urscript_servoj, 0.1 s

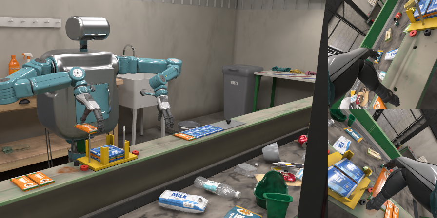R joints 79 57 -71 135 -131 93 -110, 436 -220 165, 2 -9 -100, 100 0 2, 96, tips 15 -19 119, 21 112 121, 4 111 122. L joints 92 64 -99 132 47 -60 53, 435 208 106, 6 8 -100, -90 43 -2, 96, tips 15 26 115, 21 -120 116, 4 -120 116. Torso joints 356. Base. Camera 1644 -1040 593, -68 70 -23, 71 70 3
servoj([1.3839, 0.9926, -1.2447, 2.3531, -2.2781, 1.6274, -1.9143]) # right
rq_move(0) # right
set_thumb([0.015, -0.019, 0.119]) # right
set_index([0.021, 0.112, 0.121]) # right
set_middle([0.004, 0.111, 0.122]) # right
servoj([1.6070, 1.1099, -1.7296, 2.3035, 0.8273, -1.0509, 0.9336]) # left
rq_move(0) # left
set_thumb([0.015, 0.026, 0.115]) # left
set_index([0.021, -0.120, 0.116]) # left
set_middle([0.004, -0.120, 0.116]) # left
set_torso([0.356])
set_base([0.000, 0.000, 0.0000])

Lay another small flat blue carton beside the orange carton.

servoj([1.3067, 1.2206, -1.2393, 2.3449, -2.2883, 1.4185, -2.0436]) # right
set_thumb([0.015, -0.015, 0.120]) # right
set_index([0.021, 0.108, 0.122]) # right
set_middle([0.004, 0.108, 0.123]) # right
servoj([1.6910, 0.9593, -1.7198, 2.2580, 0.9741, -1.0160, 0.8062]) # left
set_index([0.021, -0.119, 0.115]) # left
set_middle([0.004, -0.121, 0.117]) # left
set_torso([0.354])
set_base([0.000, 0.000, 0.0001])
